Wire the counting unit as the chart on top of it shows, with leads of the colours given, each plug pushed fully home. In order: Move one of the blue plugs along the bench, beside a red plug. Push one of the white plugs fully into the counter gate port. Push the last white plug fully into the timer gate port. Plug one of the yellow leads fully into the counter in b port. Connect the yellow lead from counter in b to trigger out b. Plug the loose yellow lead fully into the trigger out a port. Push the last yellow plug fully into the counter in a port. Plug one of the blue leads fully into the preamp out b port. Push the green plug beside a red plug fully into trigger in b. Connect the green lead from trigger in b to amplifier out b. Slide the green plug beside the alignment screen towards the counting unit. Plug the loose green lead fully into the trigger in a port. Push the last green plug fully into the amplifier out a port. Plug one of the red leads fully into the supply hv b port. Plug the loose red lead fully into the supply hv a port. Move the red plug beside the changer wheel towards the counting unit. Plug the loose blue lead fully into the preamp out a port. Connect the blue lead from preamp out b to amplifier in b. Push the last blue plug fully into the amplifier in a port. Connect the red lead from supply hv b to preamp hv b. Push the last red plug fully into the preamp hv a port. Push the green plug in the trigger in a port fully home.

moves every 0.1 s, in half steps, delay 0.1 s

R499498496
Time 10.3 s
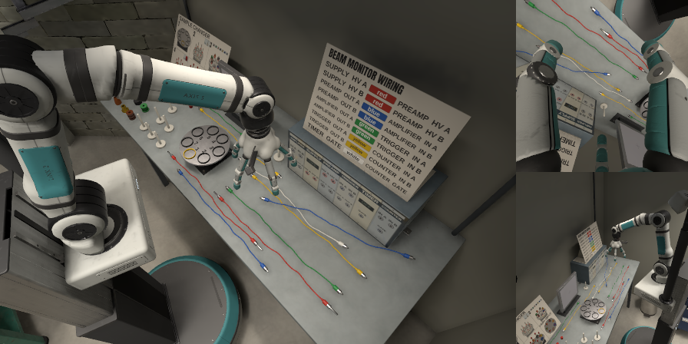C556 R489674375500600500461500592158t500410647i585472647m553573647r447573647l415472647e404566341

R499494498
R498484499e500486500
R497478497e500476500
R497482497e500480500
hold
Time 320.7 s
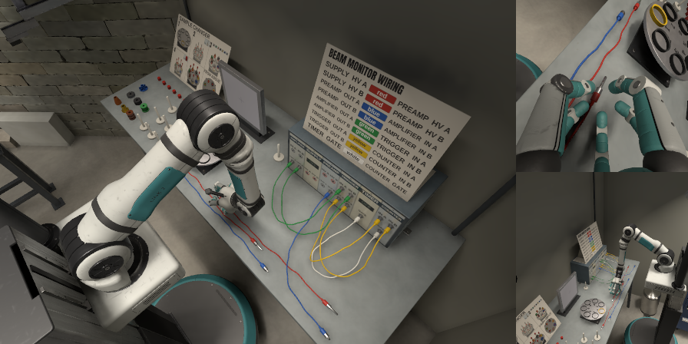C556 R447752398450569552583522550042t500471646i528491646m517523646r483523646l472491647e466607355

R487516512
R493518506
R496516501
R499510498
R499506498t500501500i499500500m500499500r501499500l502501499
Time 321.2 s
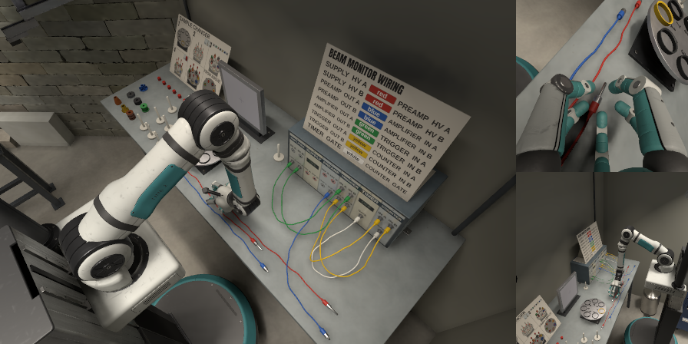C556 R444756401450569552584522550042t500471646i528491646m517523646r483523646l472491647e465611360

R499504498t500505500i495501500m498496500r503496500l505502500
R499506498t500508500i492502500m495493500r504494500l508503500
R499506498t500510500i490503500m494491500r505492500l510504500
R499508498t500501499i498501499m499499499r500499500l501501499
Rt500504498i494502497m496495497r503494498l506503497
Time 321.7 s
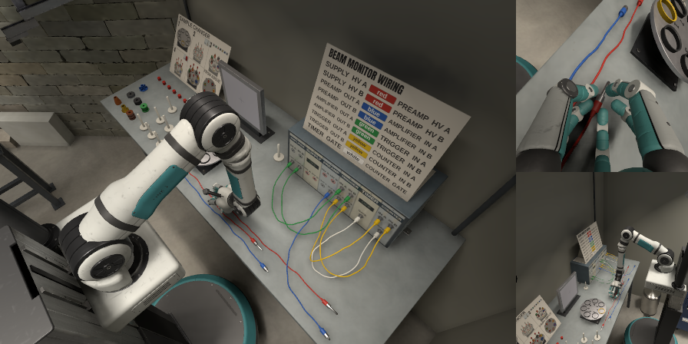C556 R444758401450569552584522550026t500479646i520493647m512517647r489518646l481492647e466613360

Rt500504498i494502497m496495497r502494498l505504497
Rm496495498
hold
R499496498t500502500i497501499m498498499r501494498l505505498
R499488498t500505498i493502497m496494497r503490495l509507495
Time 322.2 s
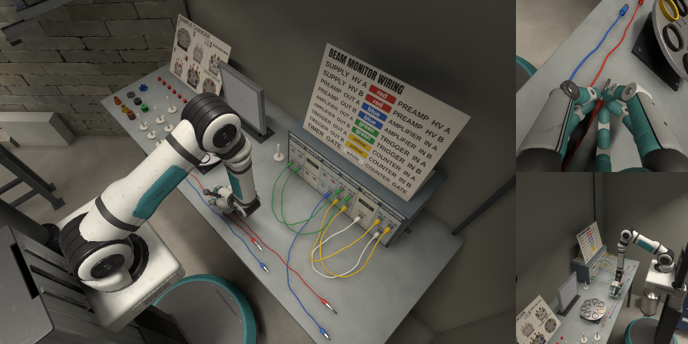C556 R444758401450569552584522550017t500483644i514495644m508512643r493516645l485492645e466613360

R499476498t500504499i495502498m497496498r502491496l507506496
R499466496t500505498i493502497m496494497r504488494l510507495
R499460496t500505498i494503497m496495497r504487494l510507494
R499456498500500500500m496494497l510508494
R502452499500504500500t500505498i494503497r503487494l510508494
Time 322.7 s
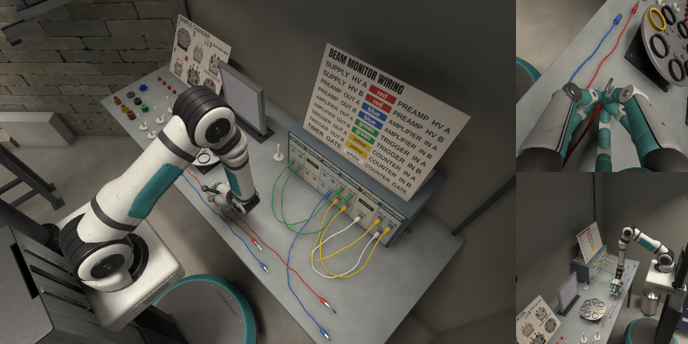C556 R444751400450569552584522550010t500487644i509496642m505508642r495515645l488492644e464607359

R514456506499516498500m497495497
R526462511499528496500i494503496r504486493
R536468509497534497500t500505497i493503496m497495496l510508493
R542474502497536497500
R547480497499536496500
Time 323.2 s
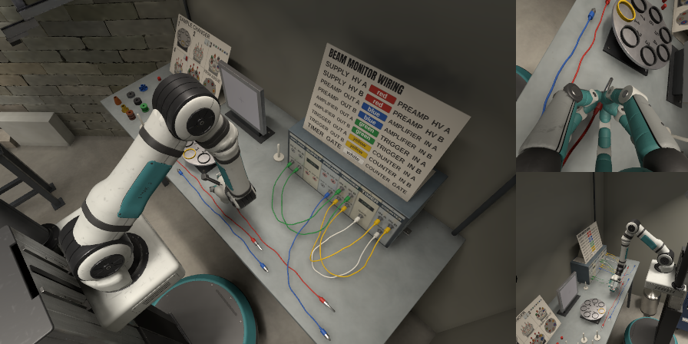C556 R451740403465572560593521530009t500488644i508496642m505508642r496515645l489492644e459596354

R550484492497536497500t500505497
R554488491497536497500
R557490490497536497500
R559490489498538499500
R561490489499538498500
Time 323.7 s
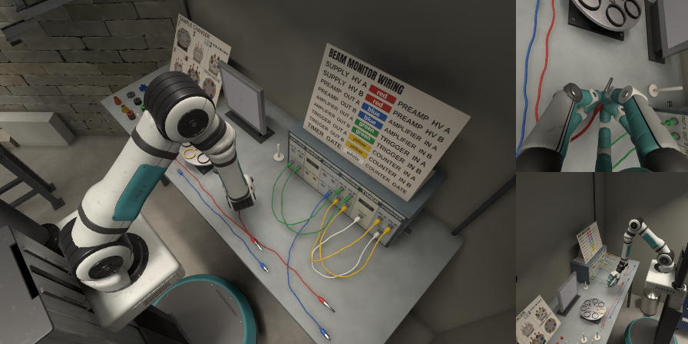C556 R466737402488574566598519496009t500488644i508496642m505508642r496515645l489492644e458591349

R565494486499536496500
R566498483497536497500
R570498484498536499500
R573500485499536498500
R573502487499538498500
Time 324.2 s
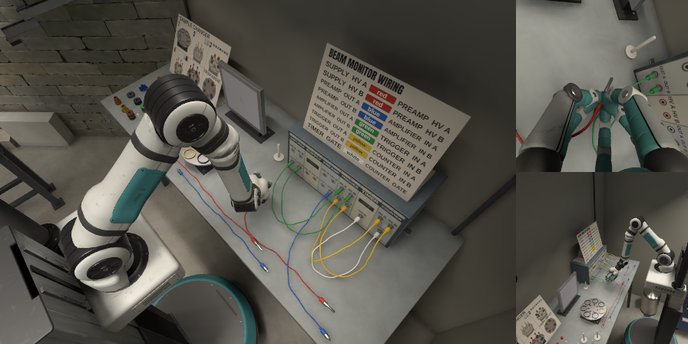C556 R488737398515575565590517460009t500488644i508496642m505508642r496515645l489492644e459590345

R573504487499538498500
R574504489499536498500
R574506491500536500500
R571508494500538500500
R568508499502538499500l510508494
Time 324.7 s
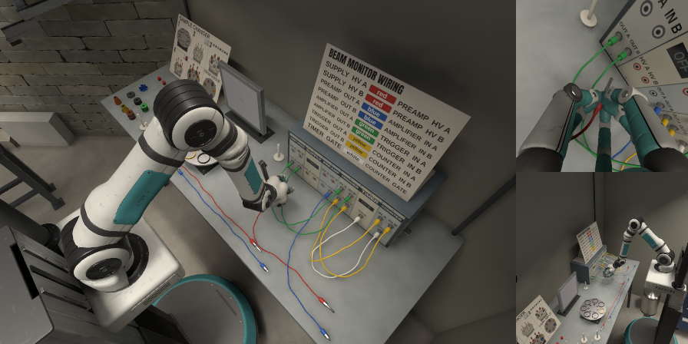C556 R507738395534575557573517434009t500488644i508496642m505508642r496515645l489492644e462593345

R565512509502536501500
R560516514504534501500
R546514516504528501500
R531508514502520501500
R515502508502512499500
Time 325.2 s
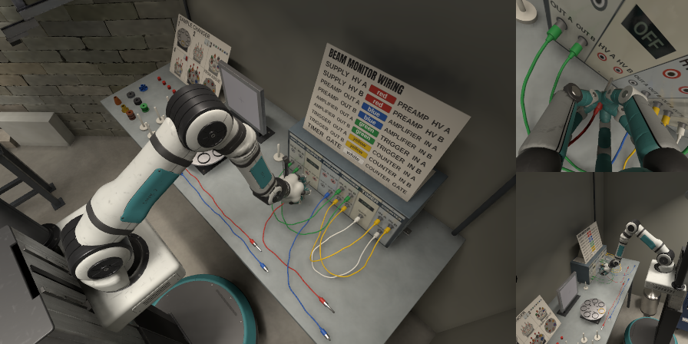C556 R523742398548574546550521416009t500488644i508496642m505508642r496515645l489492645e464599350

hold
R498498499500500500500
hold
R499498498
hold
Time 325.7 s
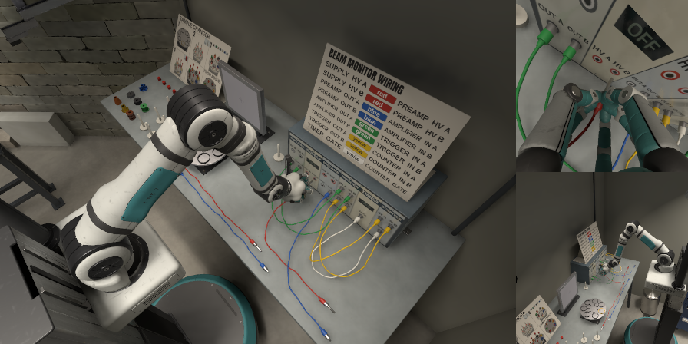C556 R524743399550574545547521414009t500488644i508496642m505508642r496515645l489492645e464600351

hold
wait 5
R505502503503500497500
R510504507507500494500
R510502507
R510498507
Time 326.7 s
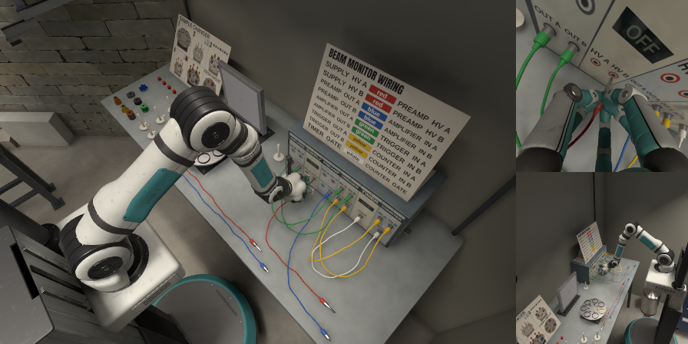C556 R526743400551572547547522415009t500488644i508496642m505508642r496515645l489492645e465602351

R509498508
R508498506
R510496505
R510498505
R508498506m497495497
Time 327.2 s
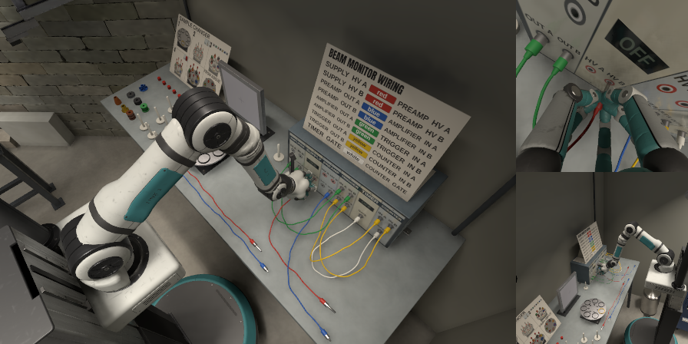C556 R528743402552572547547522415009t500488644i508496642m505508642r496515645l489492645e466603352

R509498508
R508498506i494503496
hold
hold
hold
hold
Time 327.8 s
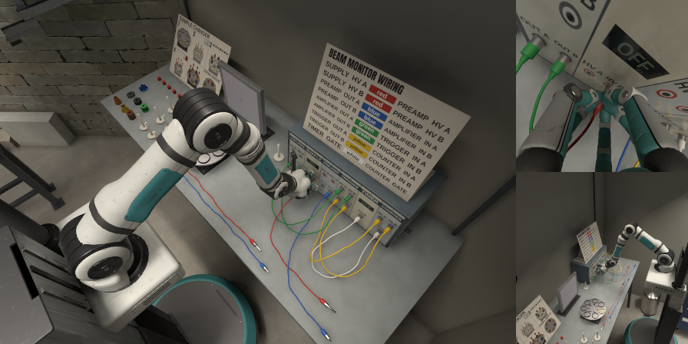C556 R529743403551572547547522415009t500488644i508496642m505508642r495515645l489492645e466604352

hold
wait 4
R499498498509500489500r505487493
R496500495519500478500t500501499i498501498m500498499r502491495l506506496
R494502493524500474500t500493501i508498502m505507502r496500499l495502499
R496502493524500474500t500487503i516496504m510513504r491506501l488499502
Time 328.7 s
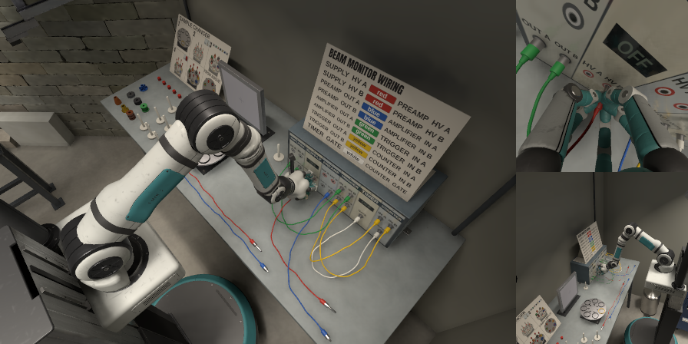C556 R529743403557564551549524416009t500487644i508496642m505508642r496515645l489492645e467606353

R496502493522500475500t500488503i515496504m510513505r490507502l486499502
R494502493522502475500i511497503m507509503r490507502l486500503
R494504493524502474500r493503501
R494510493523500477500m501502500r497500500l498501500
R496512493515500485500
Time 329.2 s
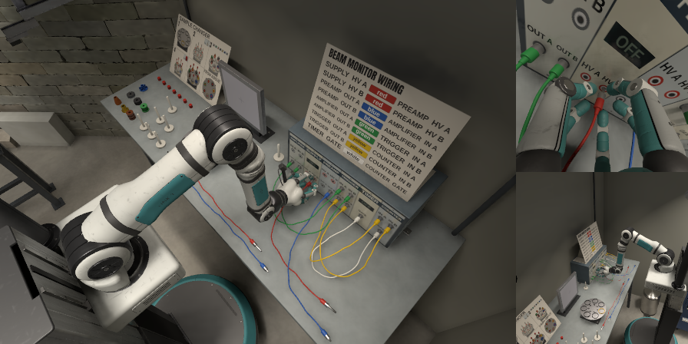C556 R529743403569538562555529421036t500474647i524492647m515520646r485523647l474491647e473619355

R498512494r501499500
R499508496501500498500
Rl501500500
hold
Rt500503500i498501500m499499500r501499500l502500500
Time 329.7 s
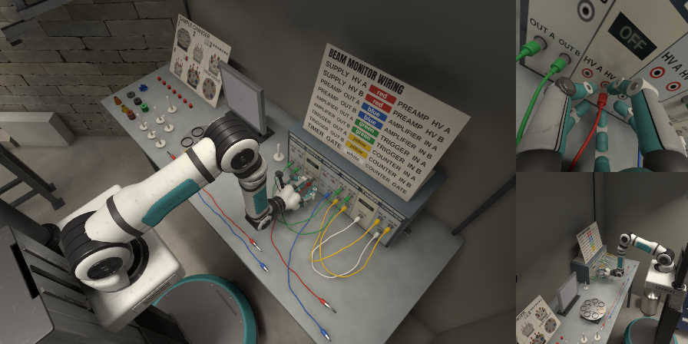C556 R528746402571529564557530423037t500474647i525492647m516521646r484521647l474492647e475627356

Rt500506500i495502500m497496500r503496500l505501500
hold
Rt500506500i495502500m497496500r503496500l505502500
Rt500506500i495502500m497496500r503496500l505502500
Rt500506500i495502500m497496500r503496500l505502500
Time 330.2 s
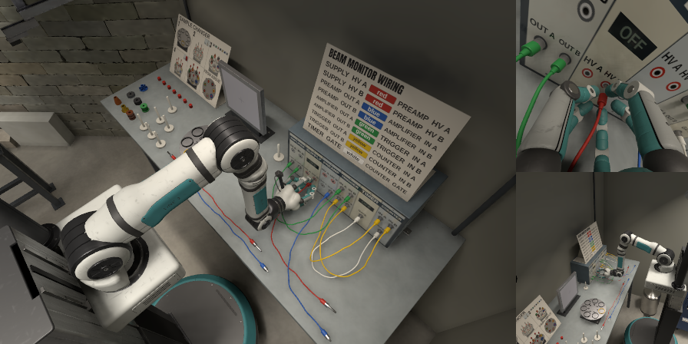C556 R528746402571529564557530423026t500481647i520494647m513518647r487518647l479493647e475627356

Rt500506500i495502500m497496500r503496500l505502500
Rt500506500i494502500m497496500r503496500l506502500
Rt500506500i494502500m497496500r503496500l506502500
Rt500501499i496501500m497496500r503496500l506502500
Ri499500499m497496500r503495500l506502500
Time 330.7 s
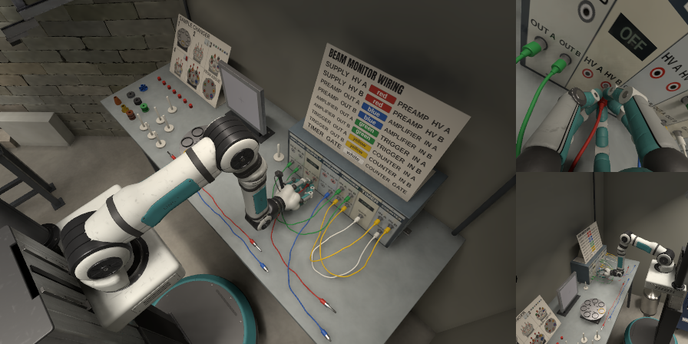C556 R528746402571529564557530423013t500488648i514496648m509512647r491512647l487496647e475626356

Rt500507497i493502496m497496497r503496497l506501497
Rt500514493i484505490m492489491r508489491l514504490
Rt500520490i476508485m488483486r512483486l521507484
Rt500516491i479506487m489485488r511485488l518506487
Rt500518489i477506484m488482486r512482486l521506485
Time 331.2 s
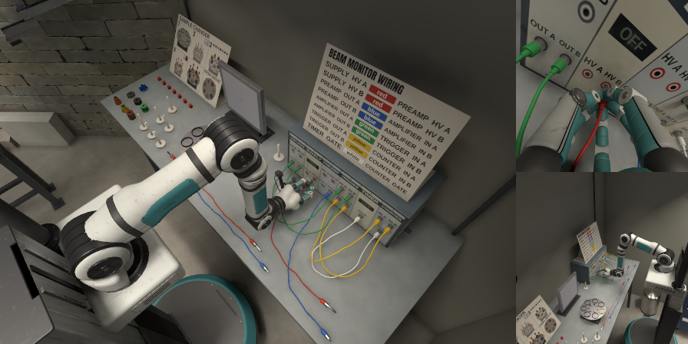C556 R528746402571529564557530423009t500489647i512497647m508511646r492511646l489497647e475627356

R501498498499504502500t500519488i475507483m487480484r514480484l523506483
R502498501499506502500
R505498505
R510500507498502501500i475506483
R513500509
